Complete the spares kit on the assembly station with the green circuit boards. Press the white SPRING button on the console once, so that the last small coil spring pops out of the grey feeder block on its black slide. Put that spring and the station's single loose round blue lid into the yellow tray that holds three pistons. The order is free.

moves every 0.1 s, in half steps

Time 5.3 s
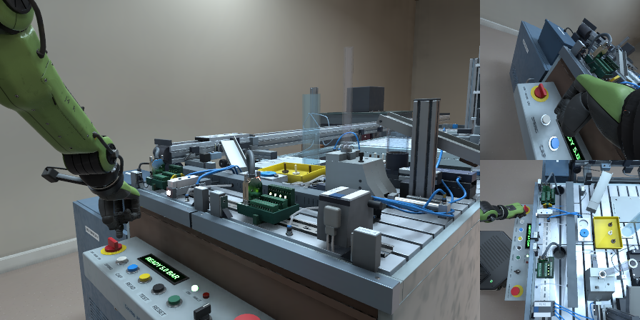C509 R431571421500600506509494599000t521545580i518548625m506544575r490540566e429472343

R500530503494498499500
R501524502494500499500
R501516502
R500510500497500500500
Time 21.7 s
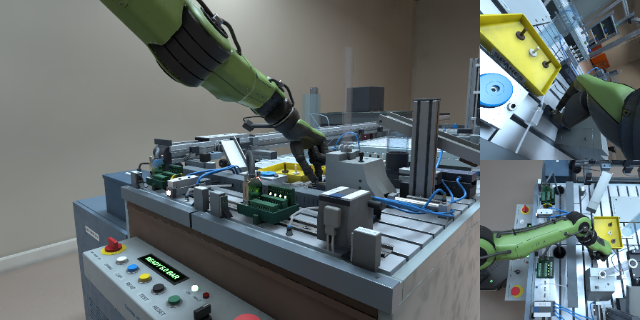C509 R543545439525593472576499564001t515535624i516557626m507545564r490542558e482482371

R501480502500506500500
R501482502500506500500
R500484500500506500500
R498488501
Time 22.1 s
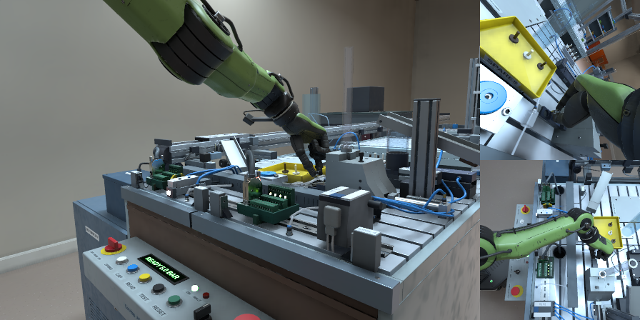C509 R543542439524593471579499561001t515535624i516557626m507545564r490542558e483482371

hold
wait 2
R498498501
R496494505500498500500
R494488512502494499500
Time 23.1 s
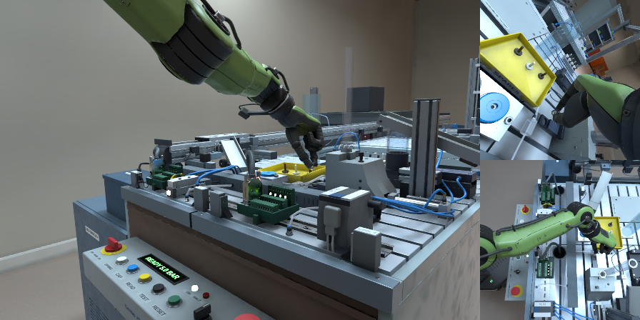C509 R541537445528592474574496567001t515535624i516557626m507545564r490542558e483481372

R489488536503482498500
R489492536503482498500
R488494534503484498500
R488498534503482498500
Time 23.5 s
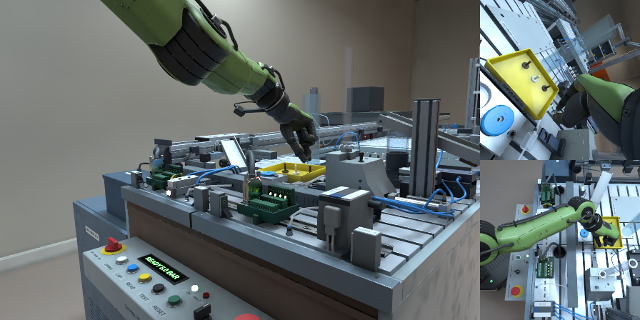C509 R539535452533592480565493576001t515535624i516557626m507545564r490542558e482482374

R488502534502482496500
R490508530502482496500
R492510529502482496500
R492518523502482496500
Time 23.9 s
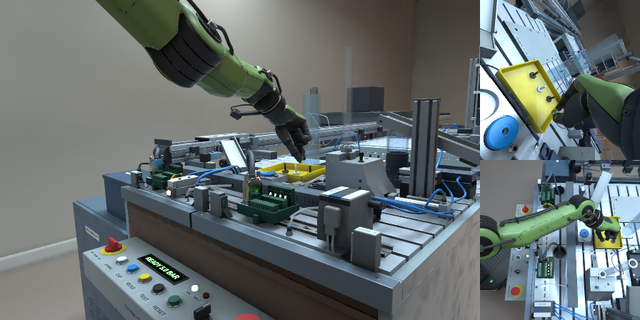C509 R537536459538592486554491584001t515535624i516557626m507545564r490542558e480482377

R492524519504482495500
R496530511504484495500
R496532505502488496500
R497528502500490497500
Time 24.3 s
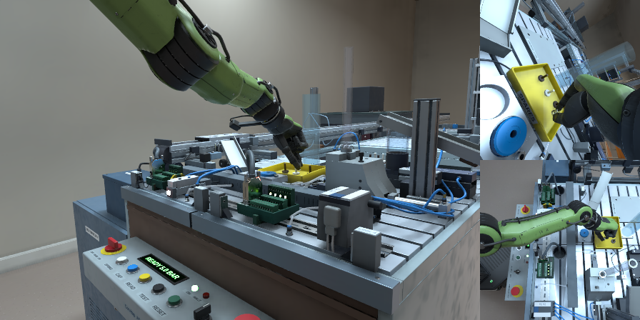C509 R536542462542591492544488589001t515535624i516557626m507545564r490542558e478483378

R497522502502492499500
R498514501502494499500
R500510500502496499500
hold
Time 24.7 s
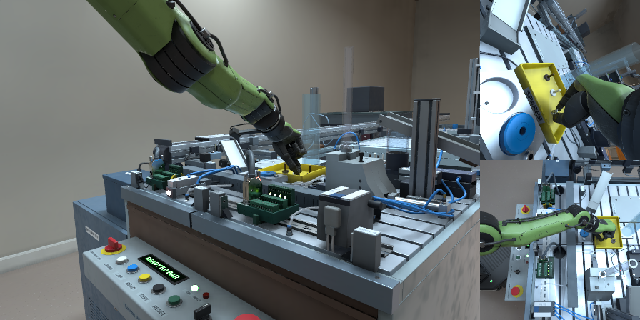C509 R536546462543590495539487591001t515535624i516557626m507545564r490542558e477484379

hold
hold
R499500498
R499502498
R500504500
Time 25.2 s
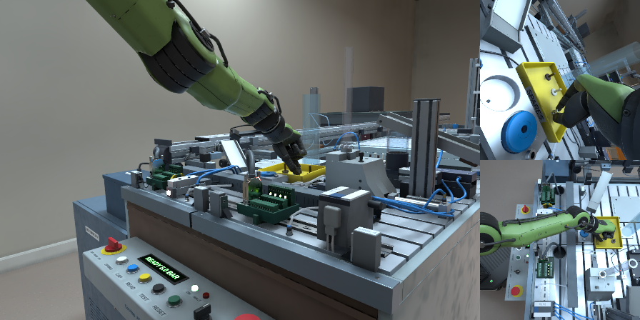C509 R536546462543590495539486591001t515535624i516557626m507545564r490542558e477484378

R500504500
R498504501
R500504500500498500500
hold
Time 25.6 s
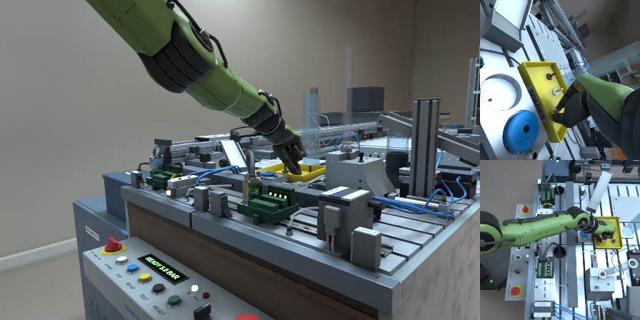C509 R536547462543590495539486591001t515535624i516557626m507545564r490542558e476484379

R500502500
hold
hold
Rt502508498
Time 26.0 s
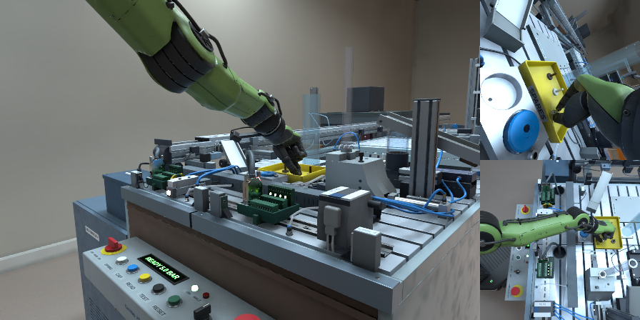C509 R536547462543590495539486591001t515535624i516557626m507545564r490542558e476484379

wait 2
Rt501504499i500496499
Rt499500500i500499500
Rt500498500i500501500
Rt500497500i500502500
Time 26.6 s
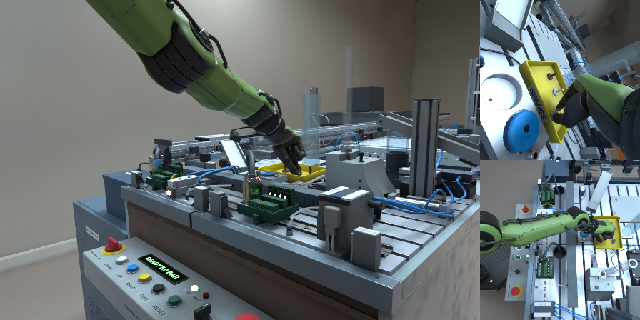C509 R536547462543590495539486591003t515534624i516558626m507545564r490542558e476484379

Rt501496500i500504500
Rt500495500i499507499m500500502r500499502
Rt500497500m500499505r500499505
Rm500500504r500499506
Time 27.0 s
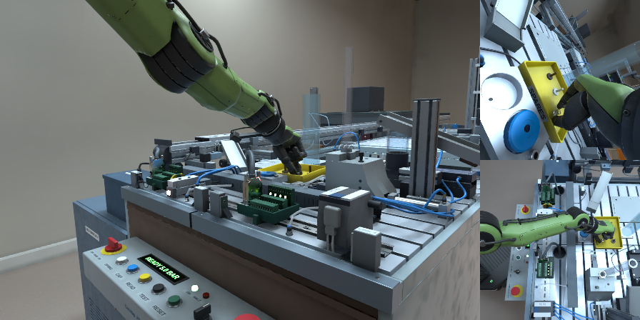C509 R536548462543590495539486591011t515529624i515564625m507545567r490541560e476484379

Ri500501500m500499506r500499505
Rm500499504r500499503
Rm500499504r500500502
hold
Rm499500502r500500501
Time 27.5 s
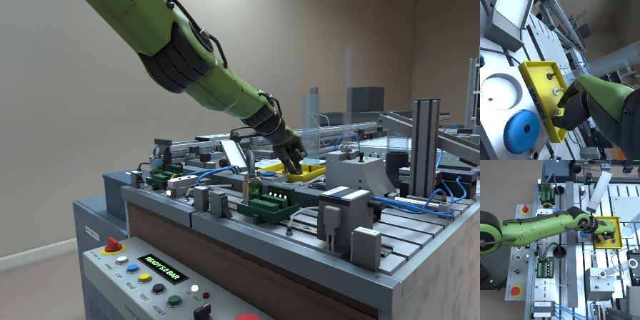C509 R536548462543590495539486591011t515529624i515565625m506543574r490540566e476484379

hold
hold
R500494500
R500486500500502500500
R497474500502504499500
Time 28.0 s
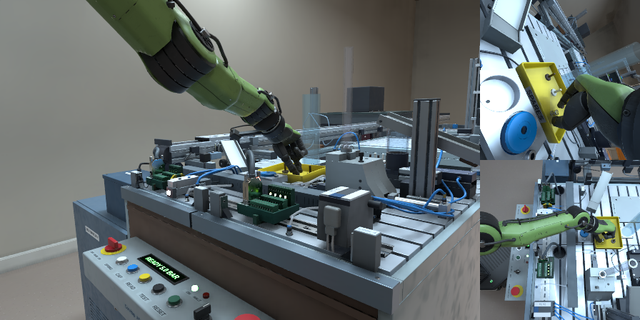C509 R536546462543590495539486591011t515529624i515565625m506543574r490540566e477484379

R495466496503506500500
R491462494506512505500
R489464496509518508500t500498500i500501500
R488472494510522510500
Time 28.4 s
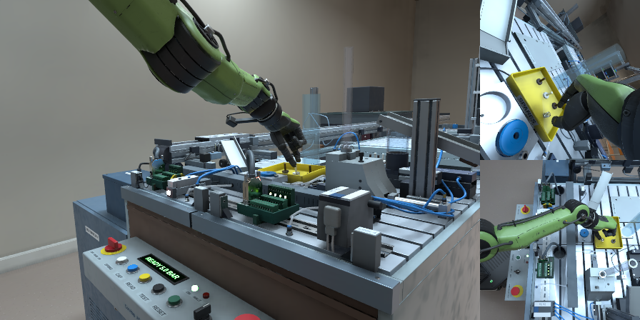C509 R534538462539592495549484586012t515528624i515566625m506543574r490540566e479484375

R487478492510522513500t500496500i499503500
R484484492511524514500
R483488490511524514500t500496500i499504500
R483490490510524513500i500503500
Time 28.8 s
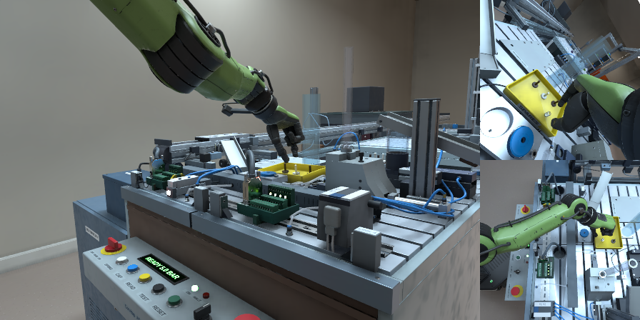C509 R531535460529596497564483575018t515524624i515569625m506543574r490540566e480485372

R483492490508524514500t500497500i500504500
R483494490508526514500
R481496492508526514500t500497500i500504500
R480496490505526514500t500497500
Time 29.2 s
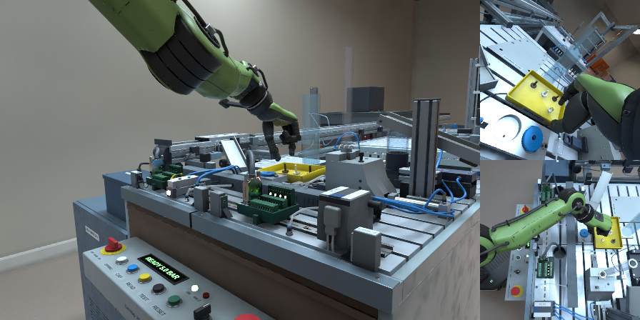C509 R527534458519598498578486560023t515521624i515574625m506543574r490540566e479485371

R482498489505526514500t500496500i500503500
R480500490505526514500i500503500
R480504487504526512500t501496500i500503500
R479504488504526512500i500503500
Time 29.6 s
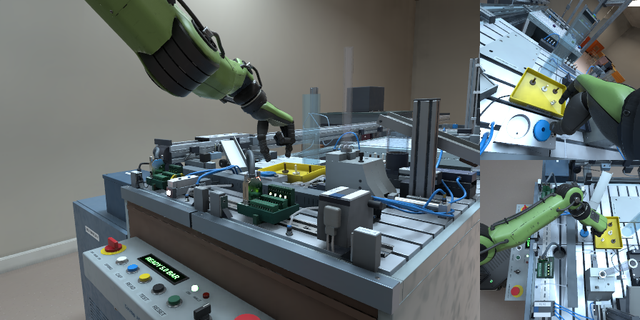C509 R522534455510600499590492544029t515516624i515577625m506543574r490540566e478486371

R479506488503524510500
R480510490503522510500t500499500
R482514489502518509500
R484518492500510507500
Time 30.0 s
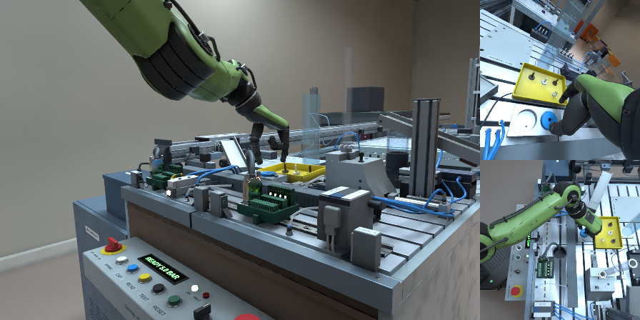C509 R518537453503600500595498530031t515515624i515579625m506543574r490540566e477487372

R487522492
R492518496
R496512498500498500500
R498506501500498500500
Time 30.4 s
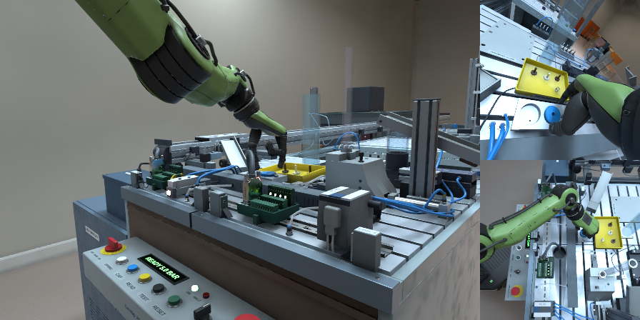C509 R517540452501600500595499530031t515515624i515579625m506543574r490540566e476488371

hold
hold
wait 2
R498504501500498500500
R498508501500496500500
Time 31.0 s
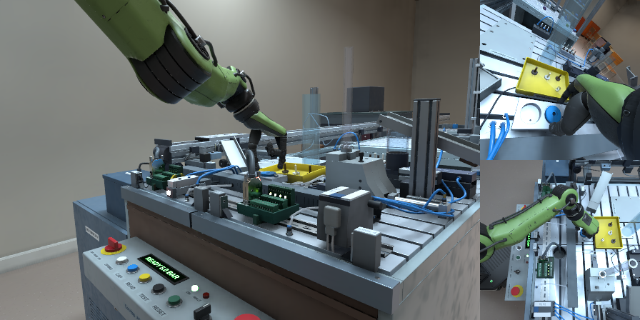C509 R517540452501600500595499531031t515515624i515579625m506543574r490540566e475488371

R497510502500496500500
R498508501500496500500
R500506503
R500506500500498500500
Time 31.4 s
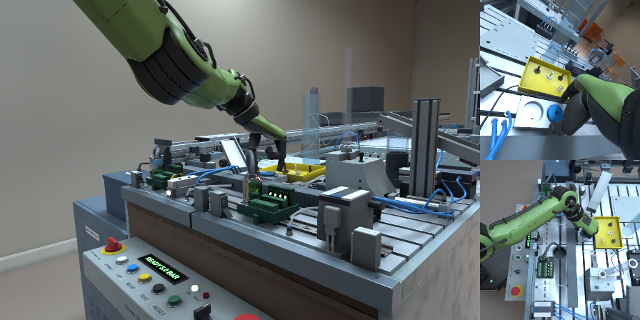C509 R516542453501600500594499534031t515515624i515579625m506543574r490540566e475489371

R500504500500498500500
R500504500
R500504500
hold
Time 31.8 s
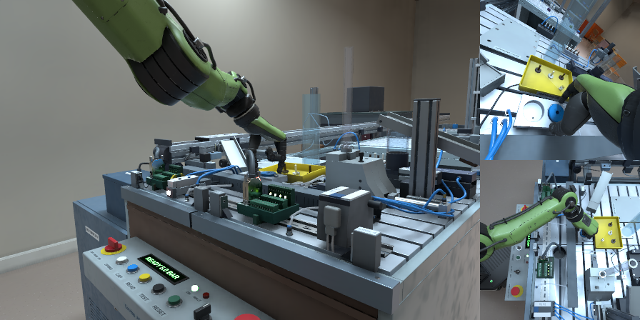C509 R516543453501600500594499534031t515515624i515579625m506543574r490540566e475489371

hold
hold
hold
R500502500
hold
hold
R500500500
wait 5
Rt500505500i500495500
hold
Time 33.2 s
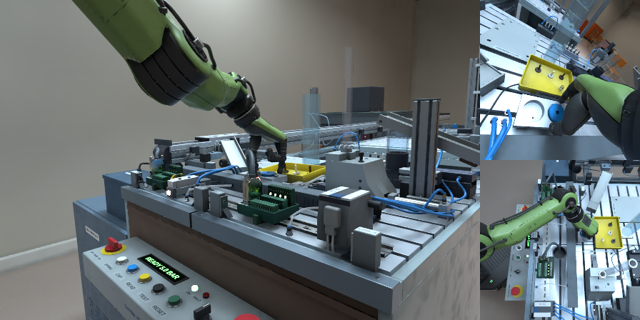C509 R517544453501600500594499534030t515516624i515579626m506543574r490540566e475489371

Rt500505500i499500500
Rt500502500i500498500
Rt500507499i500493499m501500498r500500498
Rt500508499i501490499m501500497r500500497
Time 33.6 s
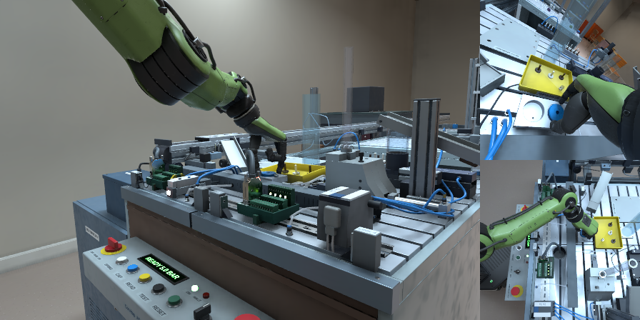C509 R516543453501600500594499534024t515521624i515576625m506543574r490540566e475489371

Rt500508499i501490499m500500497r500500497
Rt501507499i501492499m500500497r500500497
Rt501508499i501492499m500500497r500500497
Rm500500497r500500497
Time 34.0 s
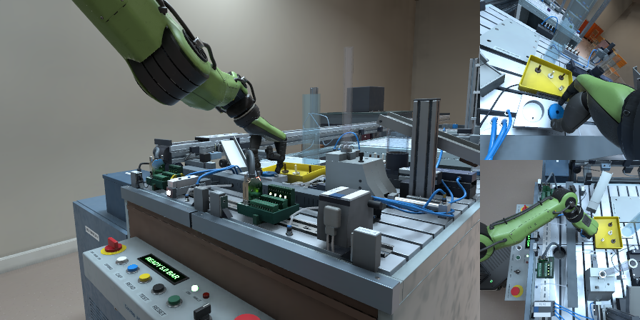C509 R517543453501600500594499534020t515523624i515572625m506543570r490540561e475489371

Rm500500497r500500497
Rm500500497r500501497
R500500500
R500496500m500500497r500501498
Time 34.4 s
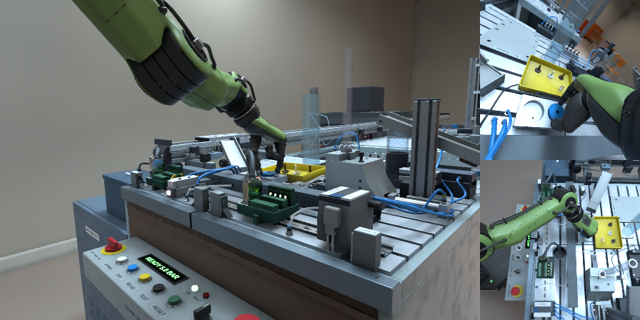C509 R516543453501600500594499534020t515523624i515572625m506543566r490541558e475489371

R500494500500502500500
R500492500
R500492500500502500500t500505499i500494499m500501500r500501500
R500488500500504500500t500505499i500495499
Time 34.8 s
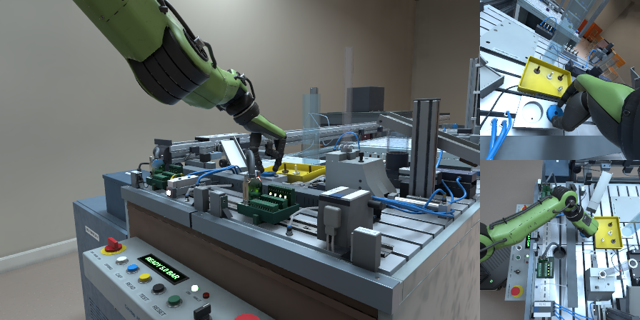C509 R516542453501600500594499533012t516529623i516566625m506544564r490542557e475489371

R498486501500504500500m500501500
R498484501500504500500m500501499r500501499
R500484500500504500500
R500486500500504500500
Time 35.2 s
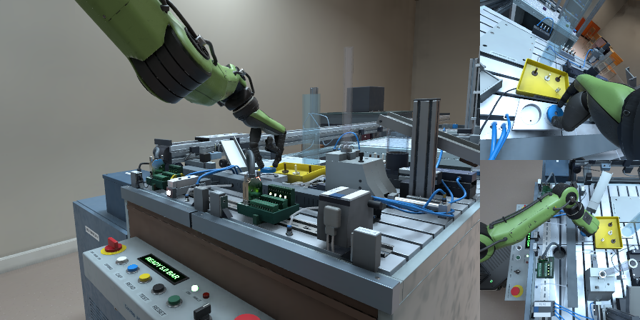C509 R516539453501600500595499530012t516529624i515566625m506545563r490543556e476488372

R500488500500504500500
R500490500
hold
hold
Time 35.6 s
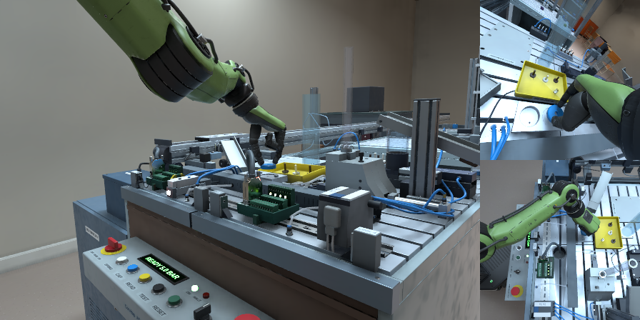C509 R517537453501600500596499529012t516529624i515566625m506545563r490543556e476488372

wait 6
R500502503
R501502504500498500500
R503502508500496500500
R504504509500494500500
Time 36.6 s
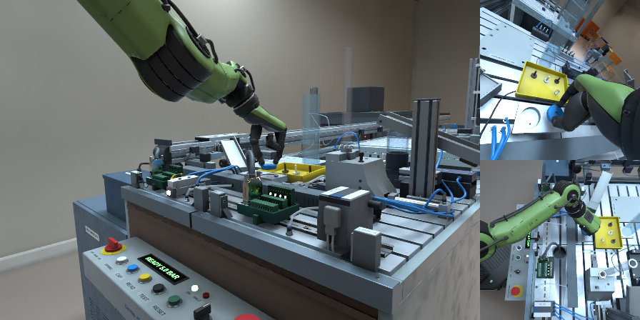C509 R517537454501600500595499531012t516529624i515566625m506545563r490543556e476487373

R507504512500494500500
R509504518502492499500
R511502524502490499500
R511504524502490499500
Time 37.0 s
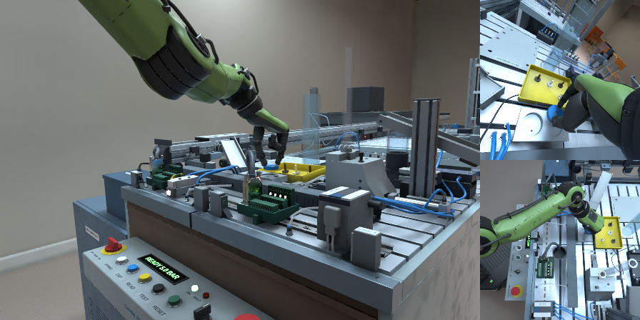C509 R519538458502600500593498536012t516529624i515566625m506545563r490543556e475487376

R514502525502490499500
R514502525500490497500
R514500525499490498500
R514500525499492498500
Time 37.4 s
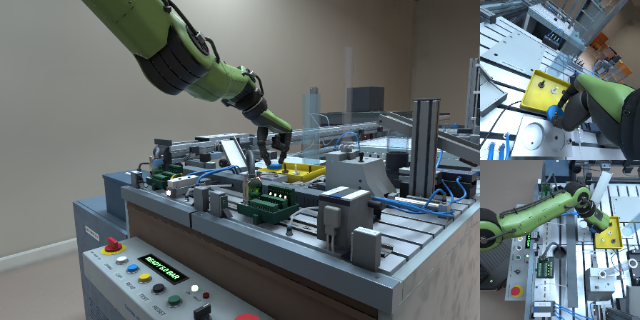C509 R522539463503600500590497543012t516529624i515566625m506545563r490543556e474485381

R515498526502492499500
R514498525502490499500
R514500525500490497500
R514500525500490497500
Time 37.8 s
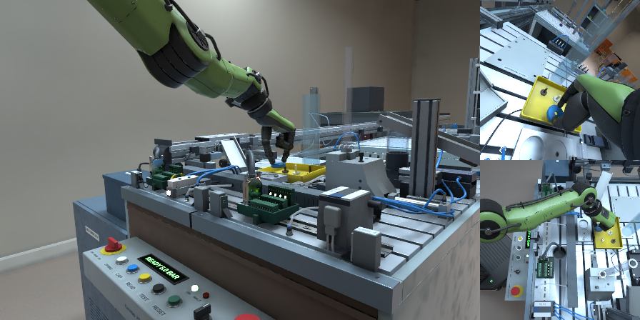C509 R525539469504600501587496549012t516529624i515566625m506545563r490543556e474482387

R512502523500490497500
R510506520502490496500
R507512512502490496500
R503518508500490497500
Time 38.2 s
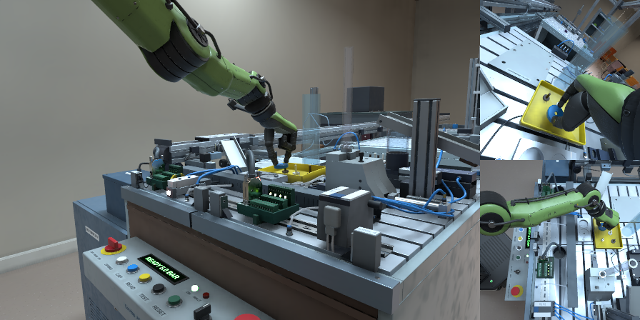C509 R527541473506600502583494555012t516529624i515566625m506545563r490543556e473479391

R500520503500490497500
R500518500500492497500
R500516497
R500512500502496499500
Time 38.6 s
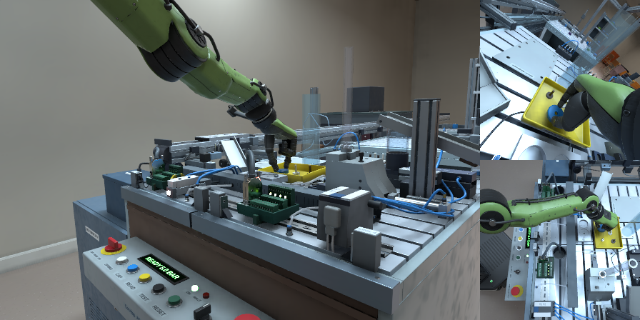C509 R527545473507600502580493559012t516529624i515566625m506545563r490543556e472479392

R498508501
R499506498
hold
R500500500
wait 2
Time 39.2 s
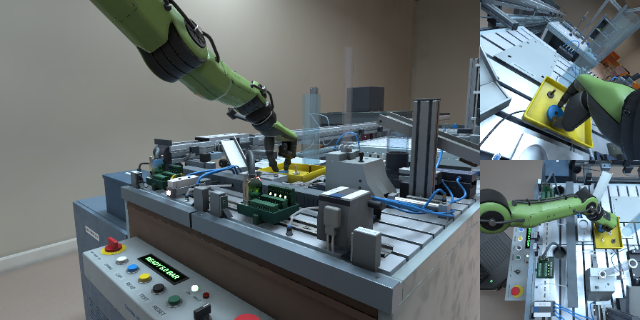C509 R527546473507600503580492560012t516529624i515566625m506545563r490543556e472479392

hold
R500500500
R500502500500498500500
R500504500
R500504500
R500504500
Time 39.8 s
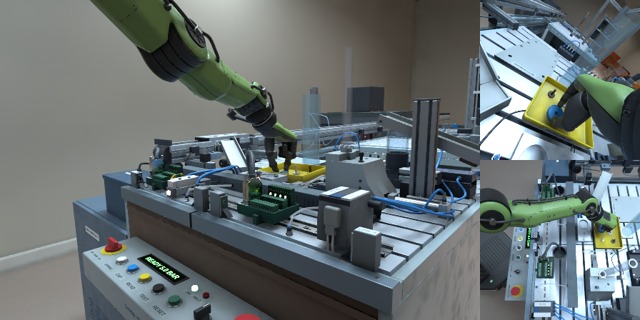C509 R527546473508600503579492561012t516529624i515566625m506545563r490543556e472479393

hold
R499502498
hold
R500502500
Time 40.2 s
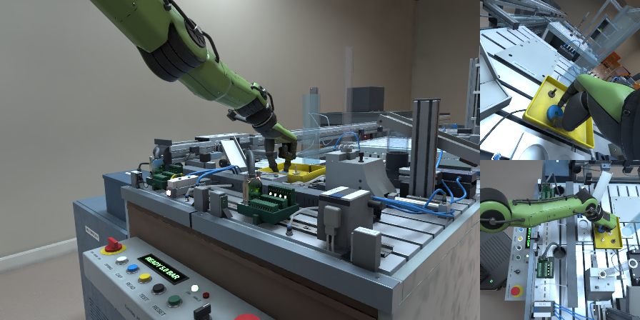C509 R527547473508600503579492561012t516529624i515566625m506545563r490543556e472479393

R500502500
R500500500
hold
R500500500
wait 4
Rt500503499i501497499m500499502r500499502
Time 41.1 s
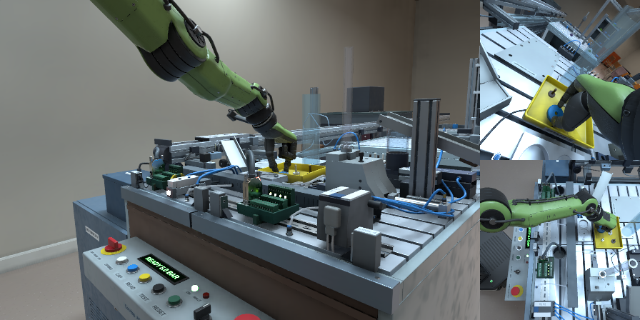C509 R527547473507600503579492561012t516529624i515566625m506545563r490543556e472478393

Rt500498500i500501500m500499507r500498506
Rt499495501i499504501m500500508r500499507
Rt499494501i499505501m500500505r500499506
Ri499505501m500500502r500499505
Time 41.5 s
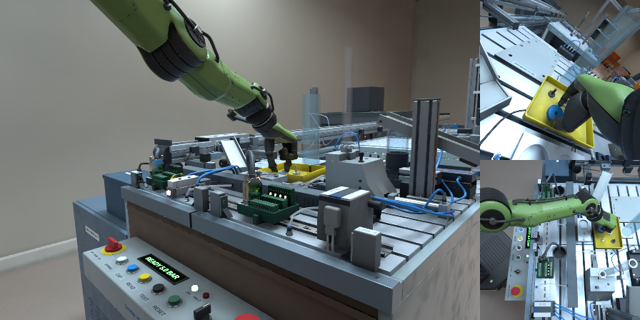C509 R527547473507600503579492561019t515524624i515570625m506544571r490541564e472478393

Ri500501500m500500502
Rm500500502
Rt500499500m500500502
Rm500500502
R499496498
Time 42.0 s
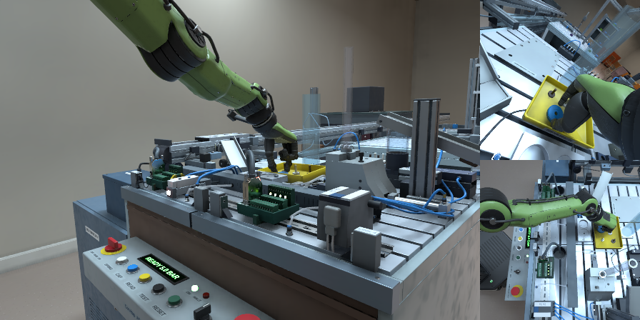C509 R527547473507600503579492561019t515523624i515571625m507544574r490540566e472478393

R499492498
R500484500
R500474500502502499500
R500464500503504498500
